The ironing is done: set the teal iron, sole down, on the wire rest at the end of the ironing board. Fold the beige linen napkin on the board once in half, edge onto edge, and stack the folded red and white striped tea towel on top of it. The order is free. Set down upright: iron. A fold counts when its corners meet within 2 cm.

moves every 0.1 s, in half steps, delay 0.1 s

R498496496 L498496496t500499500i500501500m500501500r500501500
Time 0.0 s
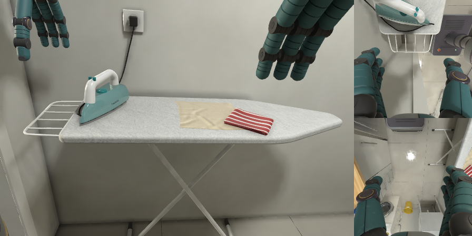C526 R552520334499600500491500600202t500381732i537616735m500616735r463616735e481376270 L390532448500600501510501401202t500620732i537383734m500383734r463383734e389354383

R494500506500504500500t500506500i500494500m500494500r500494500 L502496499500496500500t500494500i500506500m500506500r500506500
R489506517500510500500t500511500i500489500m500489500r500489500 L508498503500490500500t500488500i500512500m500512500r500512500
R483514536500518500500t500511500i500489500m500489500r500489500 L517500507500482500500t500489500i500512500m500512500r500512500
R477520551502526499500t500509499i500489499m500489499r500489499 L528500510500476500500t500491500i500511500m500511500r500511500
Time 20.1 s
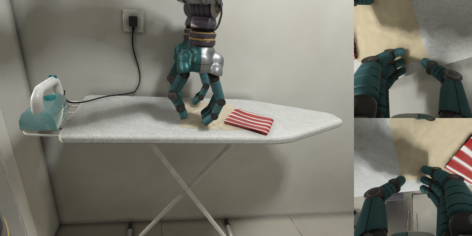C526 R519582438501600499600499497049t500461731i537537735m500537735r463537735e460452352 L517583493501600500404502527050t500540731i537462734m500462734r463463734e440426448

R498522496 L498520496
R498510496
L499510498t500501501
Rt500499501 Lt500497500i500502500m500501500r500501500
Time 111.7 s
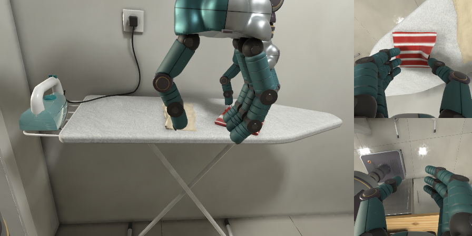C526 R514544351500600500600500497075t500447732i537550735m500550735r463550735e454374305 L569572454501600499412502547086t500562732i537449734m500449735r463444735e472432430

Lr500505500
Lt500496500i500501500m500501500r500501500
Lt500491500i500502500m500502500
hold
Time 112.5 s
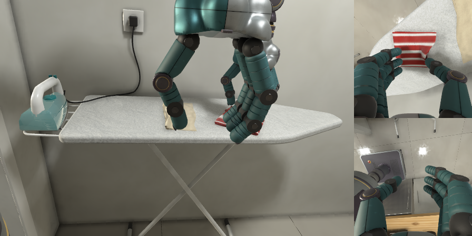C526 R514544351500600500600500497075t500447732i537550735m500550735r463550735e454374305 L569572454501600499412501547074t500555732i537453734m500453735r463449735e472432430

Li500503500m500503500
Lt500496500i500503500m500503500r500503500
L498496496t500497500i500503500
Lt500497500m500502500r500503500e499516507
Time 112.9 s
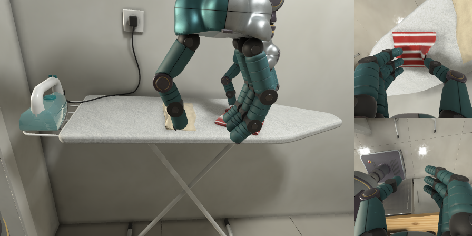C526 R514544351500600500600500497075t500447732i537550735m500550735r463550735e454374305 L569572454501600499412501547066t500551731i537456734m500457734r463452734e472432430

Lt500497500i500503500m500503500r500503500
Lt500498501i500497501m500497500r500501500
hold
Lt500501500i500500501m500501500
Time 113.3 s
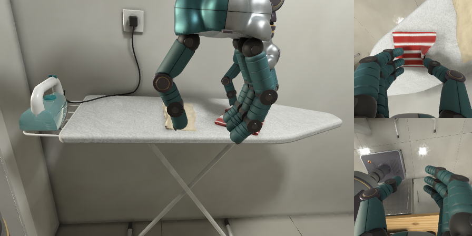C526 R514544351500600500600500497075t500447732i537550735m500550735r463550735e454374305 L569572454501600499412501547060t500548731i537458734m500459734r463455734e471432431

Lt500498500i500503500m500504500r500501500
Lt500497499i500504499m500505499r500502500
L497496499i500503499m500503500
Lt500497500i500503500m500503500r500503500
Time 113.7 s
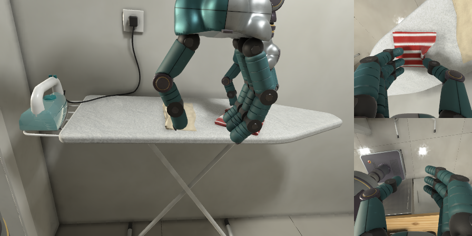C526 R514544351500600500600500497075t500447732i537550735m500550735r463550735e454374305 L569572454501600499412501547058t500546731i537459735m500460734r463456734e471432431

Lt500498500i500502500
Lt500498500m500500499r500502500
Lt500500501i500498500m500496500
hold
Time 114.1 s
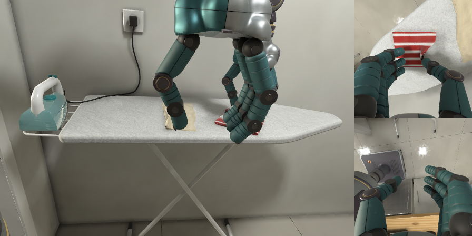C526 R514544351500600500600500497075t500447732i537550735m500550735r463550735e454374305 L569572454501600499412502547053t500544731i537461734m500463734r463459734e471432431

hold
L493496499497500495500t500500501
L489496501493500488500t500498501i500502500m500502500r500502500
L486494503490500481500t500499500i500501500m500501500r500501500
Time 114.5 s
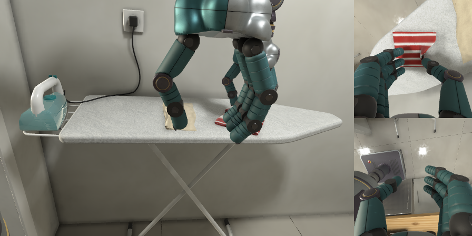C526 R514544351500600500600500497075t500447732i537550735m500550735r463550735e454374305 L569572454502600499412502547056t500543732i537459734m500459734r463459734e470432432

L487492500487500475500t500496499i500503500m500502500r500502500
L486496496484500474500t500493498i500504499m500504499r500504499
L485502492484500474500t500495499m500503500r500503500
L483510489486500478500t500495499i500504499m500504499r500504499
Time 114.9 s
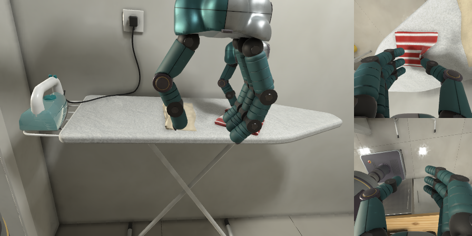C526 R514544351500600500600500497075t500447732i537550735m500550735r463550735e454374305 L567571455516598492413518547049t500539731i537462734m500461734r463462734e459428439

L480512492487500480500t500498500i500502500m500502500r500502500
L481510494489500483500t500496500i500503500m500503500r500503500
L478514500492498489500t500499502i500502501m500502501r500502501
L479514500t500499502i500503501m500503501r500503501
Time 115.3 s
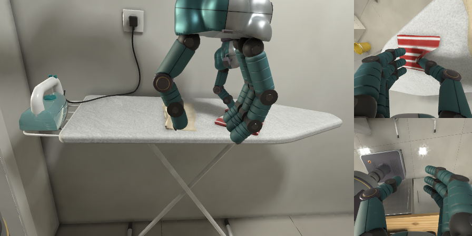C526 R514544351500600500600500497075t500447732i537550735m500550735r463550735e454374305 L564574453529594485417533545042t500535730i537465734m500465734r463465734e447430446

L479516502498500496500t500498502i500503501m500503501r500503501
L482512505t500496500i500504500m500504500r500504500
L482508505t500495500i500505500m500505500r500505500
L485502506t500494500i500505500m500505500r500505500
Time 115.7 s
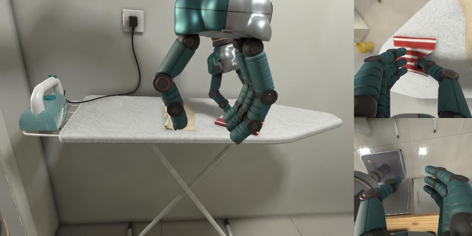C526 R514544351500600500600500497075t500447732i537550735m500550735r463550735e454374305 L560578454532593483418536544036t500532732i537469735m500468735r463469735e443432449

L484502504t500495500i500507500m500507500r500507500
L487500505t500495500i500505500m500505500
L489500501t500495500i500505500m500505500r500505500
Lt500496500i500504500m500505500r500505500
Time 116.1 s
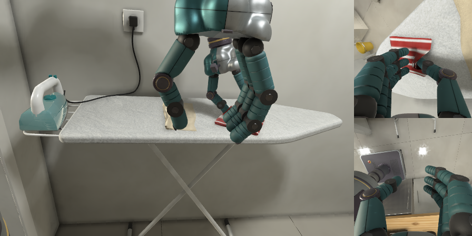C526 R514544351500600500600500497075t500447732i537550735m500550735r463550735e454374304 L558579456532593483418536544023t500527732i537476735m500475735r463476735e441432450

L496496497t500498499i500501500m500501500r500501500
Lt500495498i500503499m500503499r500503499
Lt500495500i500505500m500504500r500505500
hold
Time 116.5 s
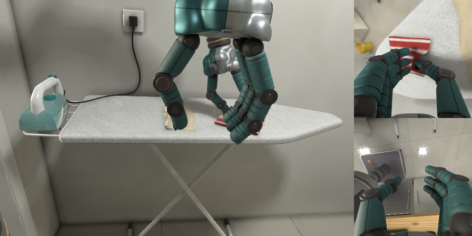C526 R514544351500600500600500497075t500447732i537550735m500550735r463550735e454374304 L557579456532593483418536544016t500522731i537479734m500479734r463479734e441432450

Lt500502500i500504500m500499500r500499500
Lt500503500i500505500
Li500505500
Lt500501500i500505500
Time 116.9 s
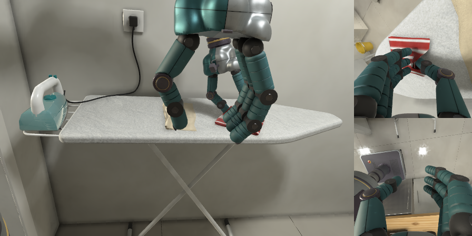C526 R514544351500600500600500497075t500447732i537550735m500550735r463550735e454374305 L557579456532593483418536544016t500523732i537485734m500479735r463480734e441432450

Lt500499500i500501500
Lt500496499m500502500r500502500
Lt500498500i500502500
Lt500495500i500503500m500505500r500504500
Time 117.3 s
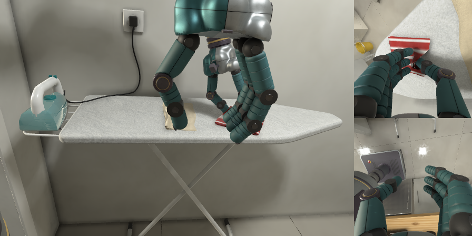C526 R514544351500600500600500497075t500447732i537550735m500550735r463550735e454374305 L557579456532593483418536544016t500523732i537488734m500479734r463480734e441432450

Lt500501500m500500499r500505500
Lt500499500i500501500m500501500r500501500
Lt500496498i500501499m500502499r500501499
Lt500491497i500502499m500504499r500502499
